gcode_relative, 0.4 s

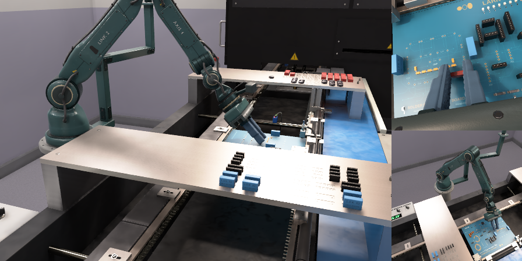R 525 183 921, 69 -1 -72, -1 -100 0, 17. Camera 671 -797 1310, -31 88 -35, 94 33 0

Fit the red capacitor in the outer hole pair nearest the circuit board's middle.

G91 G1 X0.3 Y0.2 Z-1.0 A0.0 B0.0 C0.0 S0.4
